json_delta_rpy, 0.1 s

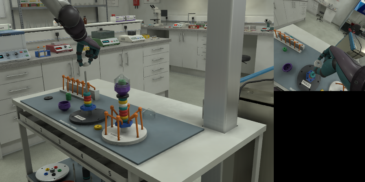R 499 -212 254, -2 27 -96, 99 10 1, 17, tips 16 24 124, 15 67 125, 7 44 67, -10 41 59, -22 41 53. Base. Camera -159 -1251 486, 64 71 -29, 73 -68 -3

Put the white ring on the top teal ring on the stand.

{"arm": {"position": {"x": -1.3, "y": -1.8, "z": -5.9}, "grip": 0.02}}
